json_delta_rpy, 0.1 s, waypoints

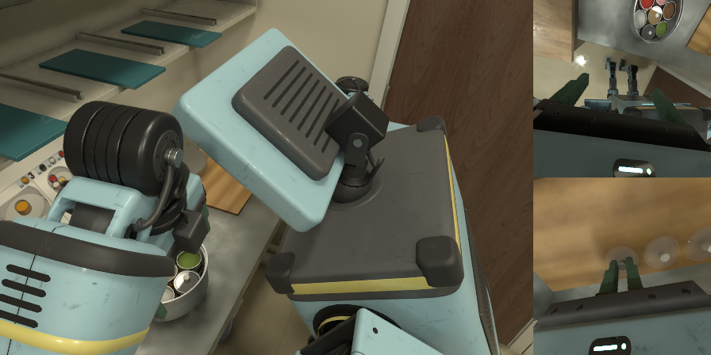R 433 -381 892, 0 0 -100, -8 -100 0, 15. L 309 218 1206, 0 -21 -98, -2 -98 21, 110. Base. Camera 129 464 1582, 22 -75 -63, -95 -31 4

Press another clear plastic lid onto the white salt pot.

{"right": {"position": {"x": 1.0, "y": -0.1, "z": 0.0}, "rotation": {"roll": -0.1, "pitch": -0.1, "yaw": 0.1}, "grip": 0.04}, "left": {"position": {"x": -0.1, "y": -0.4, "z": -0.6}, "rotation": {"roll": 0.9, "pitch": 0.3, "yaw": -0.1}}, "base": {"forward": 0.0, "left": -0.9, "turn_left": 0.0}}
